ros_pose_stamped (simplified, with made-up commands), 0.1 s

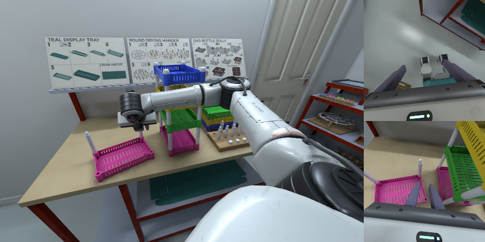R 602 -359 189, 55 -42 -73, -61 -79 0, 30. L 281 117 232, 0 0 -100, 0 -100 0, 128. Base. Head -51 30. Camera 127 -70 529, 55 -67 -50, -77 -63 0
right_pose: {position: {x: 0.6017, y: -0.3591, z: 0.1894}, orientation: {x: 0.879, y: -0.300, z: 0.351, w: 0.118}}
right_gripper: {position: 0.0304}
left_pose: {position: {x: 0.2813, y: 0.1172, z: 0.2319}, orientation: {x: 1.000, y: 0.000, z: -0.001, w: 0.001}}
left_gripper: {position: 0.1280}
base: {forward: 0.0000, left: 0.0000, turn_left: 0.000}
head: {pan: -0.884, tilt: 0.523}

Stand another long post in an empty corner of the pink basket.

right_pose: {position: {x: 0.5466, y: -0.3557, z: 0.1857}, orientation: {x: 0.894, y: -0.275, z: 0.339, w: 0.102}}
left_pose: {position: {x: 0.2813, y: 0.1172, z: 0.2319}, orientation: {x: 1.000, y: 0.000, z: 0.000, w: 0.000}}
base: {forward: 0.0002, left: 0.0001, turn_left: 0.000}
